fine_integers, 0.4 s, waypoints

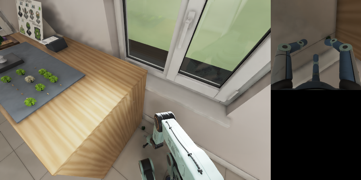R 404 0 99, 45 9 -89, 89 -9 44, 56, tips 0 -36 147, 31 18 147, -31 18 147. Base. Head -12 50. Camera 100 194 1250, 63 -13 -77, -21 -98 0
40443,-6,9898,20733,19335,5766,5571,0,-3580,14653,3077,1821,14682,-3122,1795,14699,0,0,0,-2084,8728

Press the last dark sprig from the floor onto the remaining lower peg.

40885,326,8823,14945,22710,5721,5552,0,-3584,14649,3082,1833,14676,-3135,1794,14693,9,3,0,-2082,8728
